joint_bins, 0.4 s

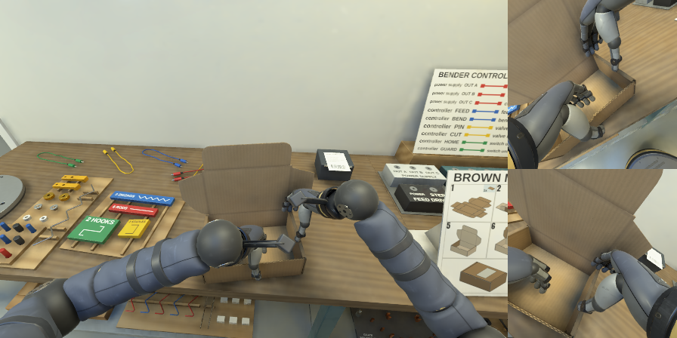R joints 33 28 -30 117 35 -86 39, 531 -106 980, 0 26 -97, 98 17 4, 80, tips 15 -1 124, 21 94 126, 4 94 125, -12 94 121, -28 94 107. L joints 48 23 -65 121 29 -91 72, 441 -18 945, -9 -19 -98, -98 16 6, 55, tips 15 -12 124, 21 -82 125, 4 -82 126, -12 -83 122, -27 -84 109. Torso joints 732. Base. Camera 138 -1 1457, 79 -1 -61, -1 -100 0

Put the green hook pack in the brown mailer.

127 128 128 128 127 128 129 214 128 128 128 128 128 128 128 128 128 128 128 128 128 128 128 128 127 128 127 128 128 128 147 128 128 128 128 128 128 128 128 128 128 128 128 128 128 128 128 129 128 128
